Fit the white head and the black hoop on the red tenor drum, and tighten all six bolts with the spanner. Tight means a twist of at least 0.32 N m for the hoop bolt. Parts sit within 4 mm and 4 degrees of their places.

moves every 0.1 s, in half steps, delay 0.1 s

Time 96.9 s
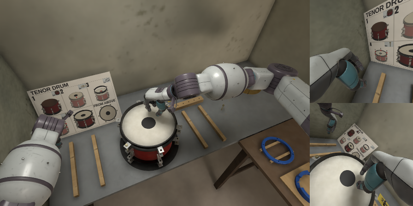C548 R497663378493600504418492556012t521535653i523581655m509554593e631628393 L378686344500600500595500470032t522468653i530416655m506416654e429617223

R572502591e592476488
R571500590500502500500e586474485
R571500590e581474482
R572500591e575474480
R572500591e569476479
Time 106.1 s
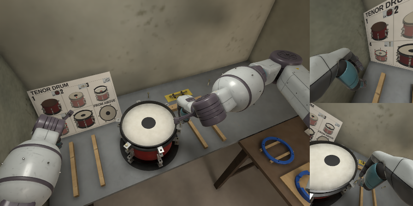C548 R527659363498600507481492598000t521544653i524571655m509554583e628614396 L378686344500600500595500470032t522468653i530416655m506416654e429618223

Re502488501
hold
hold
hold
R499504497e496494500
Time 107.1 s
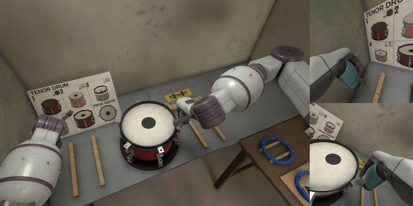C548 R526661362499600507481492598000t521544653i524571655m509554583e627609396 L378686344500600500595500470032t522468653i530416655m506416654e429617223

R503506503
R501504503
R500510500
R501518498
R500524500
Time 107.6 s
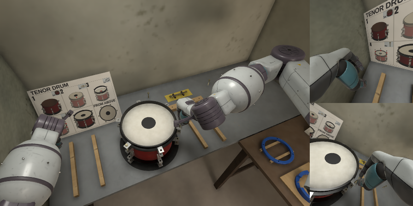C548 R527663363498600508481492598000t521544653i524571655m509554583e628609396 L378686344500600500595500470032t522468653i530416655m506416654e429618223

R500530500
R500530500
R500526500
R499516502
R500510500
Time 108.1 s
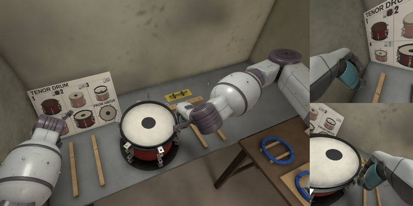C548 R527670363498600508481492598000t521544653i524571655m509554583e628613396 L378686344500600500595500470032t522468653i530416655m506416654e429618223

R500504500
hold
hold
R500500500504500502500
R501502498505500503500
hold
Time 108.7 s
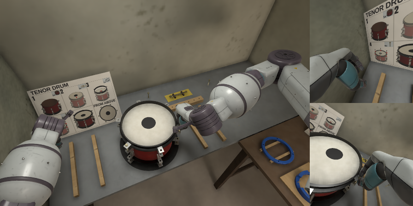C548 R527672363498600509481491598000t521544653i524571655m509554583e628614396 L378686344500600500595500470032t522468653i530416655m506416654e429618223

R501504498502500501500
Rt502502500
R501504498
R500502500e498494499
R500504500
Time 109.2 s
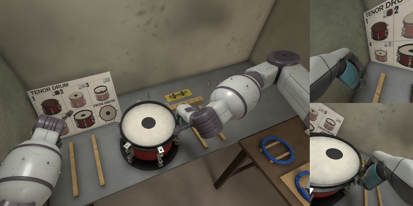C548 R527672363497599511481489598000t522545653i524572655m509554583e627615396 L378686344500600500595500470032t522468653i530416655m506416654e429618223

R499504502496500498500
R500504504494500499500
hold
hold
hold
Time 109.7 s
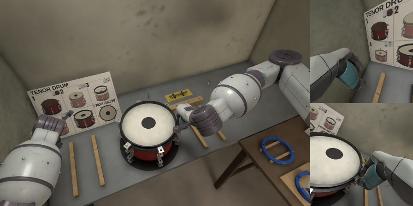C548 R527672363497600508481492598000t522544653i524571655m509554583e629614396 L378686344500600500595500470032t522468653i530416655m506416654e429617223

hold
Rt500501500i500498500
Rt501500500i500499500
Rt500499500i500501500
hold
Rt500498500i500502500
hold
Rt500495500i499504500
Rt500494500
Rt500494501
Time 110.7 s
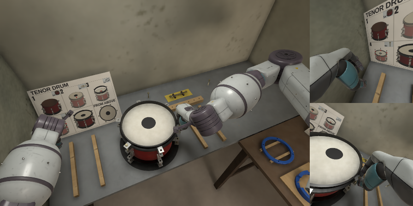C548 R527673363497600508481492598002t522542653i524575655m509554584e629614396 L378686344500600500595500470032t522468653i530416655m506416654e429617223

Rt500495501i500501500
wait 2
Rt500501500
Rt500503500
R500498500
R500494500
R500488500t500502499
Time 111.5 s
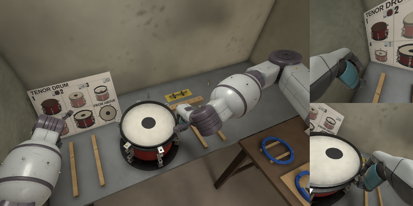C548 R527673363497600508481492598007t522538654i524576655m509554584e629614396 L378686344500600500595500470032t522468653i530416655m506416654e429617223

R500480500m500500501
R505468504498498499500t500498500i500503500m500499504
R510456516498496499500t499496500i499504500m500500507
R523466540500488500500i499504500e571472493
R540492570500480500500m500501505e619476482
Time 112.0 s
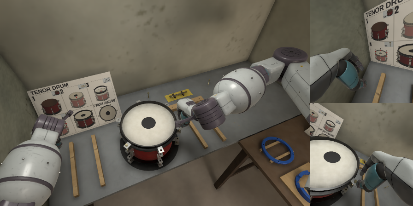C548 R528666364497600507480492598008t522538653i524578655m509554587e631611396 L378686344500600500595500470032t522468653i530416655m506416654e429617223

R554514592500474500500e651486469
R557522599500470500500m500500502e652490458
R557522599499470502500e643490449
R556520599499470502500e629490445
R556520599499470502500e617490444
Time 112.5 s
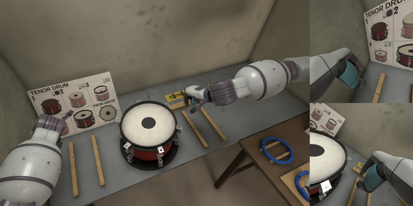C548 R541668389497600506456493590011t522536653i523581655m509554592e664606388 L378686344500600500595500470032t522468653i530416655m506416654e429618223

R557520599501470503500
R559520600501472503500
R559522600499472502500
R557522601499470502500
R554524602501470503500
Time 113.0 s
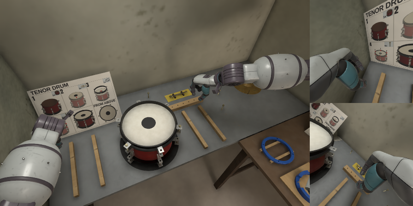C548 R554673411496600505436493577011t522536653i523581655m509554592e687604376 L378686344500600500595500470032t522468653i530416655m506416654e429617223

R556524603501472503500
R556522603501472503500
R557522601500472500500
R557522601500472500500
R555522600502470501500
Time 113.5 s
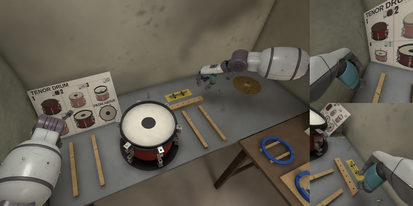C548 R569679440494600503417493555011t522536653i523581655m509554592e693604371 L378686344500600500595500470032t522468653i530416655m506416654e429617223

R553522600502470501500
R551522599500472500500e467506524
R553522600500472500500e454508532
R555520600502470501500e446512535
R556522597501470498500
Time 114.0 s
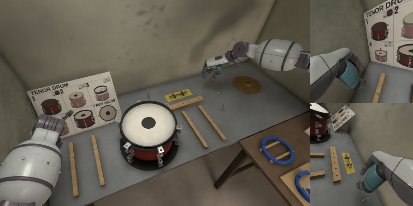C548 R583685466493600502405493531011t522536653i523581655m509554592e686606377 L378686344500600500595500470032t522468653i530416655m506416654e429617223

R551524590501474498500
R542528577501478498500
R530538554501484498500
R516546527501492498500
R505538509
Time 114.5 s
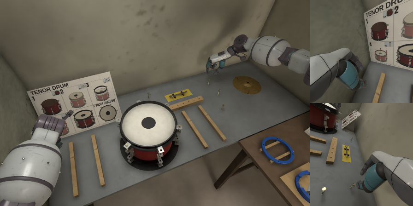C548 R594693486492600500401492512011t522536653i523581655m509554592e668613386 L378686344500600500595500470032t522468653i530416655m506416654e429618223

R502520501
R501504498503500499500
R501500498
hold
R500508500500494500500
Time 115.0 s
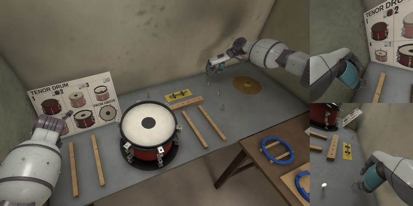C548 R595696486493600501401493511011t522536653i523581655m509554592e665615387 L378686344500600500595500470032t522468653i530416655m506416654e429618223

R500522500500484500500
R497530501500480500500
R497530501500484500500
R498528499499490497500
R498524499499494497500
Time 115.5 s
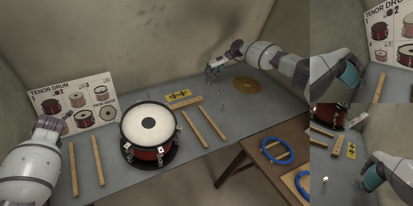C548 R594701486492600500400492500011t522536653i523581655m509554592e659619389 L378686344500600500595500470032t522468653i530416655m506416654e429618223

R499520502
R499522502e485506504
R497518501e490502502
Re496500500
hold
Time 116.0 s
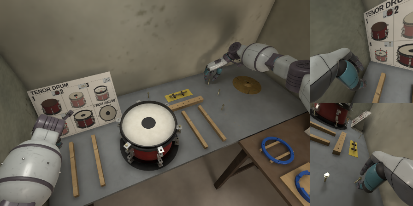C548 R594707486493600500400493497011t522536653i523581655m509554592e654622390 L378686344500600500595500470032t522468653i530416655m506416654e429618223

hold
hold
Rt500503500i501496500
Rt500505500i501494500
hold
Rt500504500i501494500
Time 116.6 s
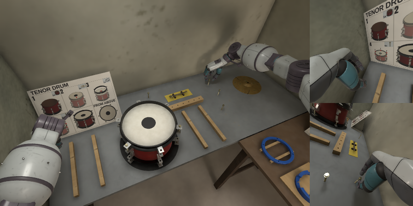C548 R594707486494600500400494497008t522538653i524578655m509554592e654622390 L378686344500600500595500470032t522468653i530416655m506416654e429618223

Rt500504500i501495500
Ri500495500
Rt499504500i500494500
Rt500501499i500497499
Rt500505499i501495498m500500498
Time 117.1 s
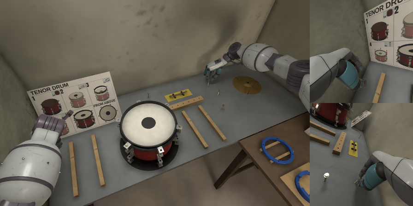C548 R594707486494600500400494497000t522542653i524571656m509554592e654622390 L378686344500600500595500470032t522468653i530416655m506416654e429617223

Rt501507498i501494497m500499496
hold
Rt501507498i501493498m500500496
Rm500500496
Rm500500496
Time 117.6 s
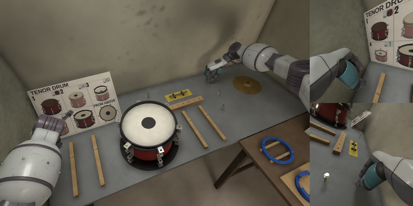C548 R594707486494600500400494497000t521543653i524570655m509554588e654622390 L378686344500600500595500470032t522468653i530416655m506416654e429618223

Rm500500496
R502496501t501505498i501494498m500500496
R502488501t501505499i501495499m500500496
R502472501t501504499m500501498
R502456501i501496499
